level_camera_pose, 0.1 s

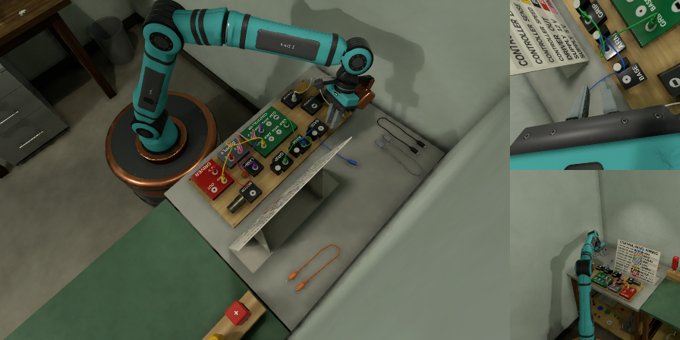R 189 888 586, -21 91 -37, -38 27 88, 21. Camera 1019, -6 90 43, 100 7 0
R547722397479591463462527588021

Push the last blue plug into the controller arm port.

R552723394490593465476532592021
